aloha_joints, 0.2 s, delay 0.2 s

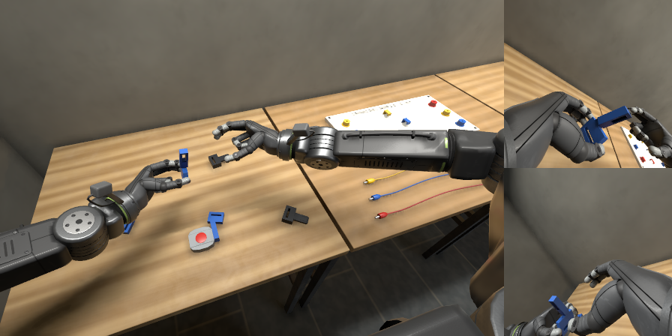R joints 78 62 -99 113 53 11 101, 505 -76 999, -8 98 -20, 99 11 10, 58, tips 13 4 104, 19 75 106, 6 75 105, -9 34 55, -18 33 50. L joints 71 53 -99 119 151 21 14, 498 20 951, 7 -99 -13, -98 -9 17, 33, tips 13 -13 104, 20 -59 105, 5 -57 105, -8 -35 47, -18 -35 43. Torso joints 678. Base. Camera 129 -23 1346, 64 -19 -74, -29 -96 0
[1.235, 0.927, -1.722, 2.076, 2.643, 0.363, 0.251, 0.41, 0.013, -0.013, 0.104, 0.020, -0.059, 0.105, 0.005, -0.057, 0.105, -0.008, -0.035, 0.047, -0.018, -0.035, 0.043, 1.360, 1.082, -1.726, 1.976, 0.926, 0.193, 1.765, 0.72, 0.013, 0.004, 0.104, 0.019, 0.075, 0.106, 0.006, 0.075, 0.105, -0.009, 0.034, 0.055, -0.018, 0.033, 0.050, 0.678, 0.000, 0.000, 0.000]

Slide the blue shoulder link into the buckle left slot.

[1.289, 0.942, -1.761, 2.042, 2.564, 0.247, 0.226, 0.22, 0.014, -0.036, 0.099, 0.019, -0.048, 0.103, 0.004, -0.046, 0.102, -0.008, -0.035, 0.047, -0.018, -0.034, 0.043, 1.771, 1.041, -2.181, 1.900, 0.594, 0.370, 2.071, 0.72, 0.013, 0.004, 0.104, 0.019, 0.074, 0.106, 0.005, 0.074, 0.105, -0.009, 0.034, 0.056, -0.018, 0.032, 0.050, 0.678, 0.000, 0.000, 0.000]
